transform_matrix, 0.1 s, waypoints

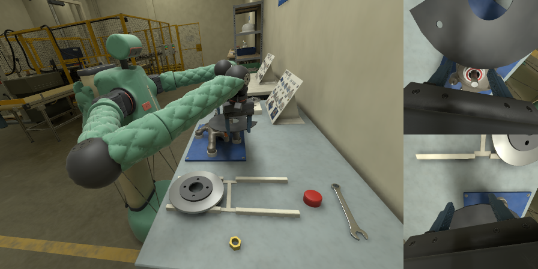R 694 -302 195, -1 3 -100, -96 -27 0, 72. L 626 -81 195, 2 -3 -100, -95 -31 -1, 72. Base. Camera 729 -973 535, -24 86 -45, 97 21 -12
right matrix: 0.270 -0.963 -0.012 0.694 -0.963 -0.270 0.026 -0.302 -0.028 0.005 -1.000 0.195; gripper: 0.072
left matrix: 0.305 -0.952 0.018 0.626 -0.952 -0.305 -0.029 -0.081 0.033 -0.008 -0.999 0.195; gripper: 0.072
base: 0.000 0.000 0.000

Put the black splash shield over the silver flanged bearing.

right matrix: 0.271 -0.962 -0.015 0.675 -0.961 -0.272 0.051 -0.257 -0.054 0.000 -0.999 0.197
left matrix: 0.307 -0.952 0.017 0.608 -0.950 -0.307 -0.053 -0.048 0.055 0.000 -0.998 0.197
